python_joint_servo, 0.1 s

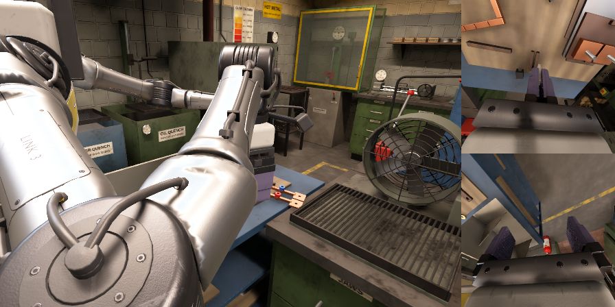R joints 37 72 -25 135 89 -110 54, 347 -357 299, 0 0 -100, 0 -100 0, 94. L joints 66 26 -71 66 68 -88 57, 642 204 121, 0 0 -100, -34 94 0, 3. Torso joints 429. Base. Camera 148 -725 510, 40 84 -37, 91 -42 3
right.servo_j([0.654, 1.253, -0.435, 2.349, 1.557, -1.919, 0.942])
right.gripper.move(0.094)
left.servo_j([1.157, 0.460, -1.244, 1.152, 1.181, -1.538, 0.990])
left.gripper.move(0.003)
torso.move(0.429)
base.move(0.000, 0.000, 0.000)

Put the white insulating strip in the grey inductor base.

right.servo_j([0.655, 1.253, -0.436, 2.350, 1.557, -1.919, 0.943])
left.servo_j([1.148, 0.532, -1.229, 1.271, 1.194, -1.572, 1.028])
left.gripper.move(0.000)
